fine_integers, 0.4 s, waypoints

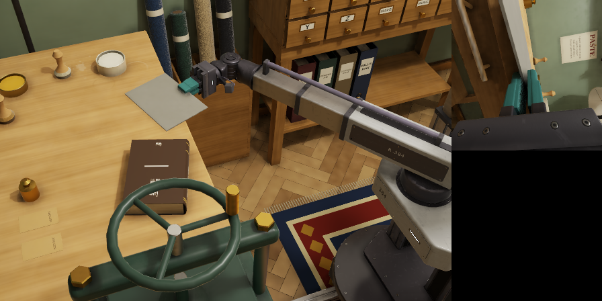R 596 -495 3, 94 35 0, 0 0 100, 7. Base. Camera 897 675 1024, -24 -64 -73, -94 35 0
59597,-49466,251,10235,14666,14648,734,0,0,0

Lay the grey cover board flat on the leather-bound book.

59598,-49463,438,10273,14680,14661,4,-25,3,-1
